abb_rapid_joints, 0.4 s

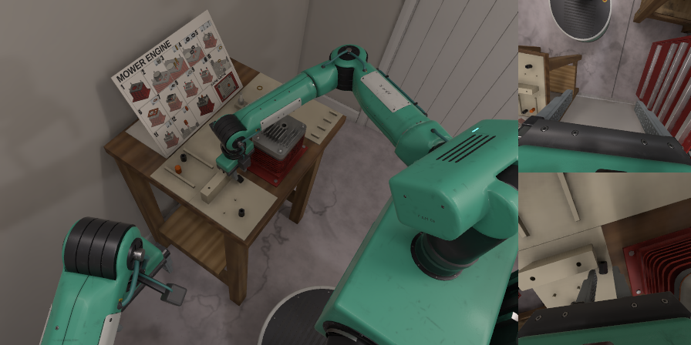R joints 85 35 -98 103 -97 87 75, 554 -152 46, -3 -11 -99, -10 -99 12, 28. L joints 109 65 -79 124 -66 108 -116, 420 299 329, 0 0 -100, 0 100 0, 110. Torso joints 646. Base. Camera 181 337 971, 29 -47 -83, -82 -58 4
T_ROB_R: MoveAbsJ [84.9,35.0,-97.6,103.3,-97.4,87.4,74.9], vmax, fine, tool0;
T_ROB_R: g_MoveTo 28.0;
T_ROB_L: MoveAbsJ [109.2,64.8,-78.9,124.2,-66.4,108.2,-115.9], vmax, fine, tool0;
T_ROB_L: g_MoveTo 110.0;
Set_torso [646.4];
Set_base [0.0,0.0,0.0];

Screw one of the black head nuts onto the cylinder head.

T_ROB_R: MoveAbsJ [84.4,35.0,-97.8,103.2,-97.8,86.9,74.6], vmax, fine, tool0;
Set_base [0.1,0.0,0.0];
